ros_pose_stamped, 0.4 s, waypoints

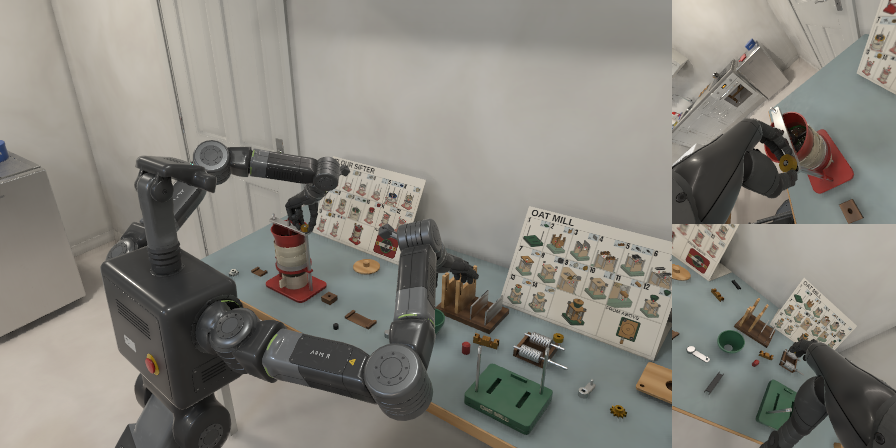R 460 -381 272, 0 0 -100, 100 0 0, 96, tips 13 -27 114, 21 122 114, 4 122 115, -13 123 111, -29 119 91. L 530 154 244, -3 2 -100, 10 -99 -2, 21, tips 16 -28 124, 24 -64 125, 6 -64 125, -10 -40 60, -21 -40 54. Base. Camera -407 -965 991, 61 64 -46, 70 -71 -6
right_pose: {position: {x: 0.4597, y: -0.3806, z: 0.2722}, orientation: {x: 0.705, y: 0.709, z: 0.002, w: 0.000}}
right_gripper: {position: 0.0960}
right_thumb: {thumb_x: 0.0131, thumb_y: -0.0274, thumb_z: 0.1137}
right_index: {index_x: 0.0213, index_y: 0.1216, index_z: 0.1141}
right_middle: {middle_x: 0.0042, middle_y: 0.1221, middle_z: 0.1148}
right_ring: {ring_x: -0.0126, ring_y: 0.1227, ring_z: 0.1115}
right_little: {little_x: -0.0287, little_y: 0.1187, little_z: 0.0905}
left_pose: {position: {x: 0.5298, y: 0.1537, z: 0.2444}, orientation: {x: -0.999, y: -0.050, z: 0.014, w: 0.010}}
left_gripper: {position: 0.0207}
left_thumb: {thumb_x: 0.0158, thumb_y: -0.0282, thumb_z: 0.1245}
left_index: {index_x: 0.0237, index_y: -0.0640, index_z: 0.1247}
left_middle: {middle_x: 0.0062, middle_y: -0.0638, middle_z: 0.1255}
left_ring: {ring_x: -0.0099, ring_y: -0.0403, ring_z: 0.0600}
left_little: {little_x: -0.0208, little_y: -0.0396, little_z: 0.0540}
base: {forward: 0.0000, left: 0.0000, turn_left: 0.000}

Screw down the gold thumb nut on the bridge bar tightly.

right_pose: {position: {x: 0.4591, y: -0.3806, z: 0.2715}, orientation: {x: 0.704, y: 0.710, z: 0.001, w: -0.002}}
right_thumb: {thumb_x: 0.0154, thumb_y: -0.0292, thumb_z: 0.1134}
right_index: {index_x: 0.0213, index_y: 0.1218, index_z: 0.1133}
right_ring: {ring_x: -0.0125, ring_y: 0.1223, ring_z: 0.1118}
right_little: {little_x: -0.0289, little_y: 0.1186, little_z: 0.0906}
left_pose: {position: {x: 0.5297, y: 0.1546, z: 0.2446}, orientation: {x: -0.971, y: 0.237, z: 0.010, w: 0.012}}
left_gripper: {position: 0.0056}
left_thumb: {thumb_x: 0.0148, thumb_y: -0.0395, thumb_z: 0.1215}
left_index: {index_x: 0.0230, index_y: -0.0603, index_z: 0.1237}
left_middle: {middle_x: 0.0058, middle_y: -0.0601, middle_z: 0.1240}
left_ring: {ring_x: -0.0099, ring_y: -0.0414, ring_z: 0.0572}
left_little: {little_x: -0.0206, little_y: -0.0397, little_z: 0.0524}
base: {forward: -0.0004, left: -0.0004, turn_left: 0.000}
